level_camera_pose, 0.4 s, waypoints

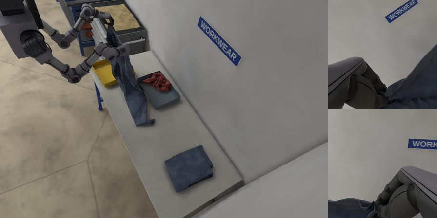R -128 1089 1307, 12 70 70, 84 -45 31, 0, tips 11 38 124, 20 48 125, 5 50 127, -11 47 122, -28 48 109. L -285 1090 1588, 46 88 7, -87 47 -14, 0, tips 11 -41 123, 21 -49 125, 5 -51 127, -11 -47 122, -28 -48 109. Base. Camera 2415, 13 81 57, 99 -16 0
R468772577512570570584455531000t500500500i500500500m500500500r500500500l500500500 L429773647546588507413547486000t500500500i500500500m500500500r500500500l500500500 B500500500

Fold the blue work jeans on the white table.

R468763577t508535482i498480490m500486492 L429763647546588508413547486000t509467482i498521489m500512493r499499500l500499501
